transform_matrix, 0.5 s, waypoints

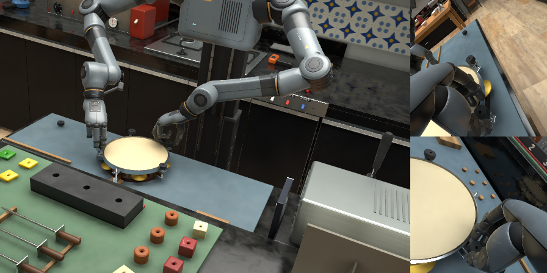R 498 -233 81, -2 0 -100, 85 52 -1, 18, tips 17 29 123, 25 63 124, 6 64 125, -13 42 58. L 371 -39 78, 0 2 -100, -9 100 2, 31, tips 17 -23 123, 26 -70 125, 6 -71 124, -13 -40 66. Base. Camera 1590 374 815, -85 -20 -48, -30 94 14
right matrix: -0.525 0.851 -0.019 0.498 0.851 0.525 0.003 -0.233 0.013 -0.014 -1.000 0.081; gripper: 0.018; thumb: 0.017 0.029 0.123; index: 0.025 0.063 0.124; middle: 0.006 0.064 0.125; ring: -0.013 0.042 0.058
left matrix: -0.996 -0.094 -0.004 0.371 -0.094 0.995 0.018 -0.039 0.003 0.019 -1.000 0.078; gripper: 0.031; thumb: 0.017 -0.023 0.123; index: 0.026 -0.070 0.125; middle: 0.006 -0.071 0.124; ring: -0.013 -0.040 0.066
base: 0.000 0.000 0.000

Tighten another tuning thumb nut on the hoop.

right matrix: 0.337 0.941 -0.009 0.501 0.941 -0.337 0.009 -0.231 0.006 -0.012 -1.000 0.082; gripper: 0.003; thumb: 0.017 0.035 0.122; index: 0.025 0.061 0.123; middle: 0.006 0.060 0.124; ring: -0.013 0.042 0.057
left matrix: -0.433 -0.902 0.002 0.375 -0.902 0.433 0.005 -0.040 -0.005 0.000 -1.000 0.078; gripper: 0.027; thumb: 0.017 -0.026 0.123; index: 0.026 -0.067 0.125; middle: 0.006 -0.067 0.124; ring: -0.013 -0.040 0.067
